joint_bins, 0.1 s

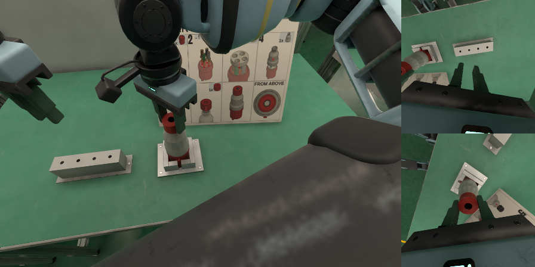R joints 133 30 -94 114 105 -89 148, 418 -93 169, 0 0 -100, 91 42 0, 41. L joints 131 28 -85 96 105 -101 28, 490 110 230, 0 0 -100, 67 74 0, 22. Torso joints 409. Camera 176 -35 455, 52 -28 -81, -48 -88 0

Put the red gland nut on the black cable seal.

128 128 128 128 128 128 128 122 128 128 128 128 128 128 128 52 128
